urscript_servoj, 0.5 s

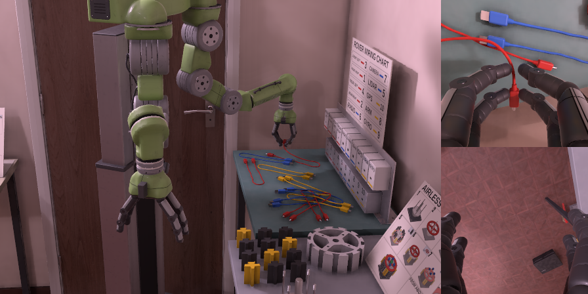R joints 63 5 74 40 105 165 38, 297 -617 265, 0 0 -100, 100 7 0, 126, tips 18 -74 147, 18 74 147, -18 74 147, -18 -74 147. L joints 56 -11 55 56 42 -123 -7, 312 546 71, 0 1 -100, -99 -12 0, 6, tips 18 11 147, 18 -11 146, -18 -13 147, -18 13 147. Torso joints 824. Base. Camera 847 -1629 918, -33 87 -37, 93 36 1
servoj([1.0965, 0.0823, 1.2869, 0.6941, 1.8281, 2.8802, 0.6609]) # right
rq_move(0) # right
set_thumb([0.018, -0.074, 0.147]) # right
set_index([0.018, 0.074, 0.147]) # right
set_middle([-0.018, 0.074, 0.147]) # right
set_ring([-0.018, -0.074, 0.147]) # right
servoj([0.9821, -0.1944, 0.9533, 0.9761, 0.7374, -2.1430, -0.1180]) # left
rq_move(242) # left
set_thumb([0.018, 0.011, 0.147]) # left
set_index([0.018, -0.011, 0.146]) # left
set_middle([-0.018, -0.013, 0.147]) # left
set_ring([-0.018, 0.013, 0.147]) # left
set_torso([0.824])
set_base([0.000, 0.000, 0.0000])

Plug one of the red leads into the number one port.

servoj([0.9459, -0.1396, 0.8915, 0.9788, 0.7346, -2.1380, -0.4492]) # left
set_thumb([0.018, 0.011, 0.146]) # left
set_middle([-0.018, -0.001, 0.143]) # left
set_ring([-0.018, 0.001, 0.142]) # left
set_base([0.000, 0.000, 0.0001])
